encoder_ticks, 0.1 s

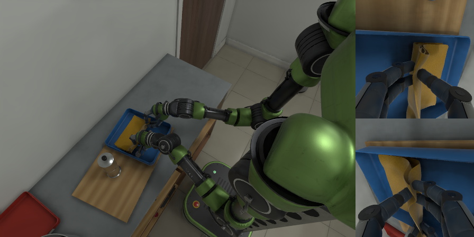R joints -29 -1 100 -14 -29 -151, 563 45 72, 42 34 -84, -86 -14 -48, 0, tips 0 -11 145, 12 4 147, -12 5 147. L joints -15 -12 112 -38 -39 -140, 538 170 70, 47 8 -88, 87 13 48, 0, tips 0 12 145, 12 -7 148, -12 -5 147. Torso joints 606. Base. Camera 183 422 978, 26 -45 -85, -84 -55 4
1721,2033,3185,1894,1718,327,0,0,-11,145,12,4,147,-12,5,147,1873,1908,3318,1614,1605,458,0,0,12,145,12,-7,148,-12,-5,147,606,0,0,2048

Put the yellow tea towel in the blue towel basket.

1710,2006,3184,1854,1748,368,0,0,18,129,12,-17,135,-12,-18,134,1855,1878,3310,1550,1628,531,0,0,-18,129,12,17,135,-12,18,135,606,0,0,2048
